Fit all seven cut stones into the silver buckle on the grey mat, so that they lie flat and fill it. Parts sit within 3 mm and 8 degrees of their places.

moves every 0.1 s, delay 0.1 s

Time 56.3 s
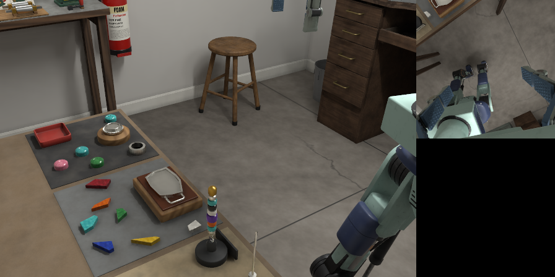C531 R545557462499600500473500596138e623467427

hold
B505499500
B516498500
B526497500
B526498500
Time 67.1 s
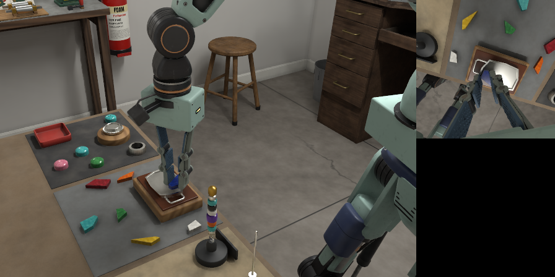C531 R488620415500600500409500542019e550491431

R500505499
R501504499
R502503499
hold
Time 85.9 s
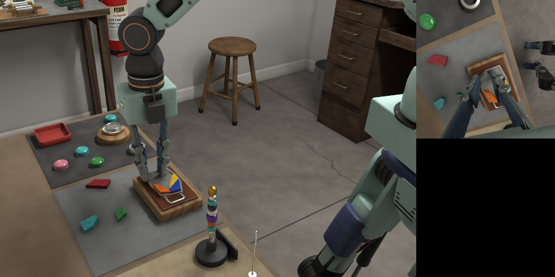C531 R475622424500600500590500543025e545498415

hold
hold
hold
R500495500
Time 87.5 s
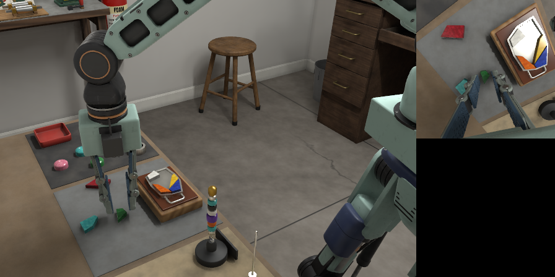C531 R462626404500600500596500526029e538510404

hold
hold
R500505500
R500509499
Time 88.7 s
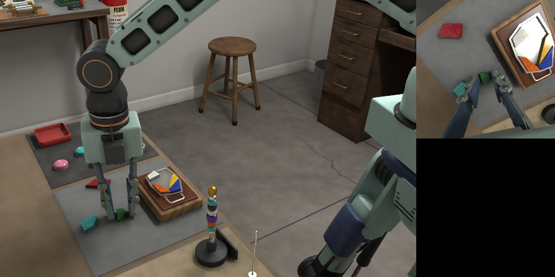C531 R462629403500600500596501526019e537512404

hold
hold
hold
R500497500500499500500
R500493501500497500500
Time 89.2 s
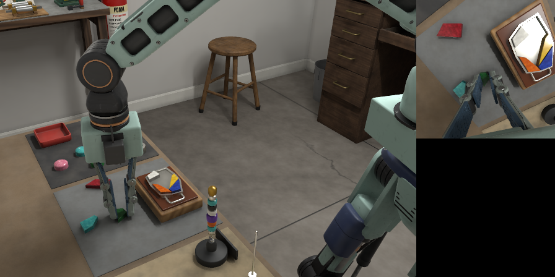C531 R463629403500600500596500527018e537511404

R501487502500489499500
R503483504501480498500
R505481506502468497500
R507482507502458496500
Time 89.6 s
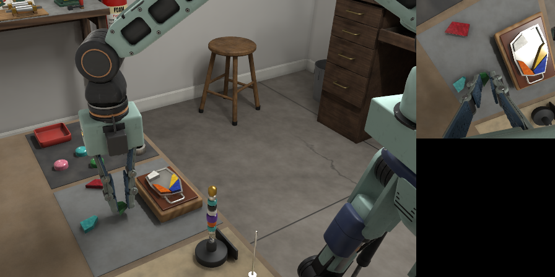C531 R463623405501600501588499548018e539508407

R508486508503453497500
R509491509503451497500
R509495508504450498500
R510498508504451498500
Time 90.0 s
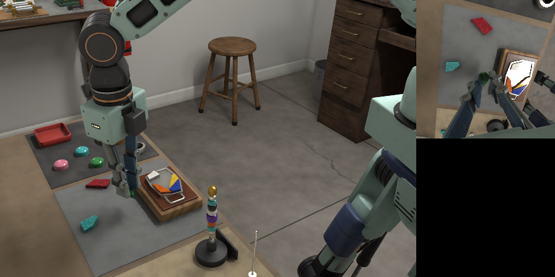C531 R467618408502600506544493590018e541504410

R510499508504451499500
R510499509504451500500
R511500509504451501500
R511500510504451502500
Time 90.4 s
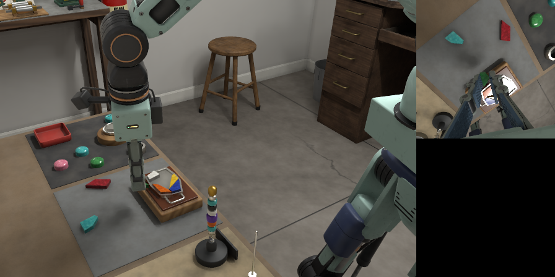C531 R471617412494599513463486592018e546496416

R511499510503451503500
R511499510502451503500
R511500510502454503500
R509501509501459503500
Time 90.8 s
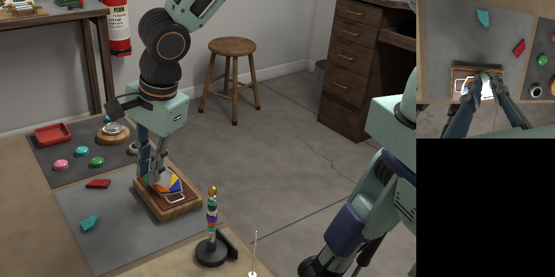C531 R476617417481598509412479542018e553488426

R506501507500470502500
R504501505500481501500
R502501502500491500500
hold
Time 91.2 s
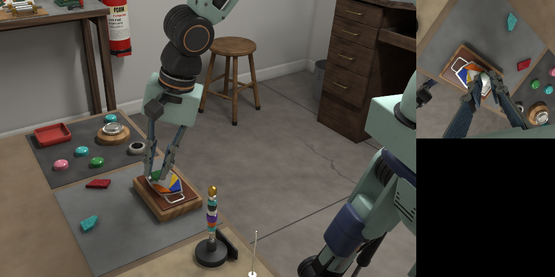C531 R479618420476597501403476505018e555487434

hold
hold
R500502501
R500504501500500501500
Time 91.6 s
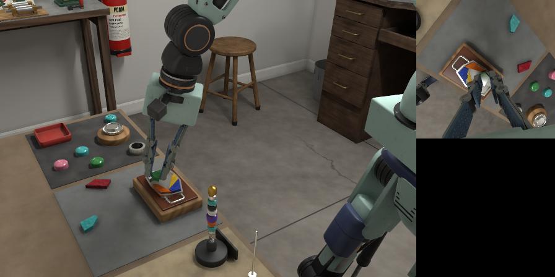C531 R479618420476597501403476504018e555487434

R500507500
R500508500
R499506499
R498503499
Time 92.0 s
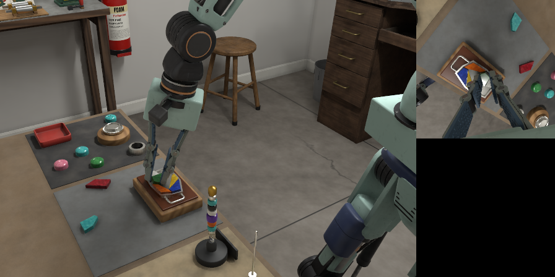C531 R478621420475597501403475504018e554488434

hold
hold
hold
R500500500500500500515
R500500500500500500504
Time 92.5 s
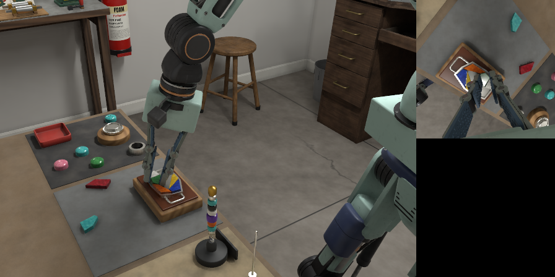C531 R478621420475597501403475504018e553489433

hold
hold
hold
hold
R500495500
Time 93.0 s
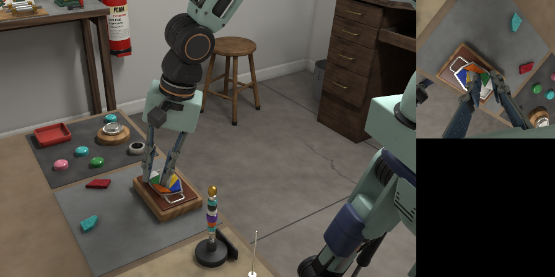C531 R478621420475597501403475504022e553489433

R499490499500501499511
R492490494500505498500
R482494487500510496500
R467504475499520493500
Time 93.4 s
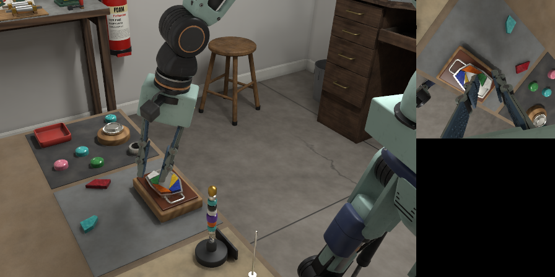C531 R474618417478598502403478512033e552490432

R455512465498528490500
R453516464497528490500
R457514468496526492500
R464510473496523494500
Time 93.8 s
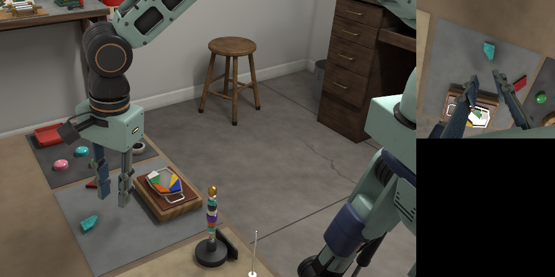C531 R456623402495600503414494550033e534512420

R472508479497517496500
R482505488498511499500
R492501495
R498500500499501501500
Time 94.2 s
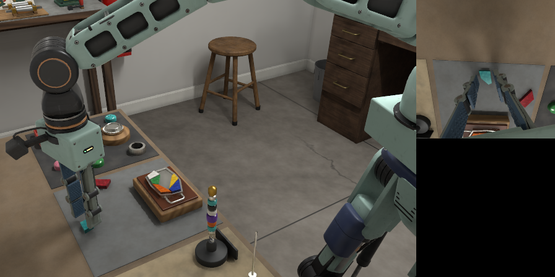C531 R448626396500600501424500565033e528525416

R499500500
hold
hold
hold
R500504501
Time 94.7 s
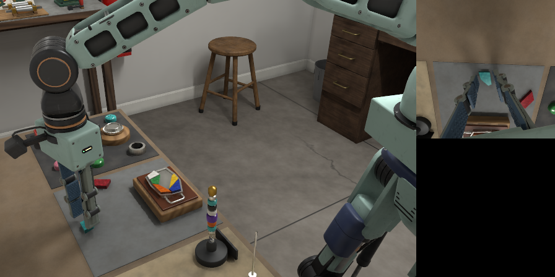C531 R448625396500600500424500565033e528525416

R501509501
R501509500
R500506500
hold
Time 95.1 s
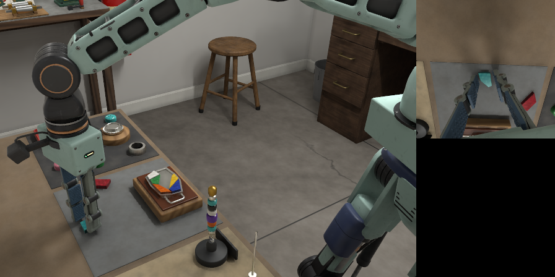C531 R448628396500600500424500565033e527527416

hold
R500500500500500500488
hold
hold
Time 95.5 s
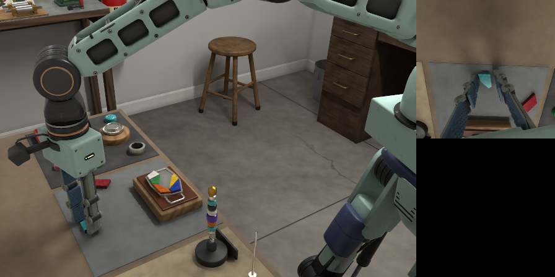C531 R448629396500600500424500565032e527527416

hold
hold
hold
R500496500
R501492502500502500500
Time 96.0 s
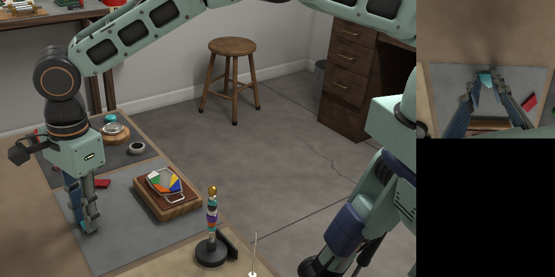C531 R448629396500600500424500565024e527527416

R507486507500510501500
R514482514501520502500
R522479521501531503500
R529480527501540503500
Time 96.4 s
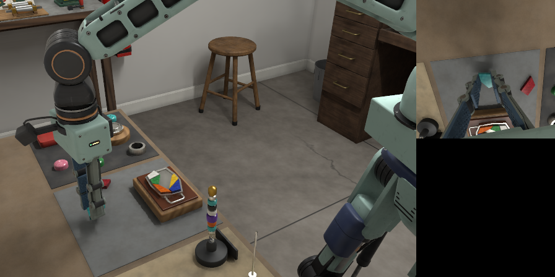C531 R453621401497600501446497584024e533513418

R532484531502544502500
R532489531503545502500
R532495530504546501500e519477494
R532498530504546500500
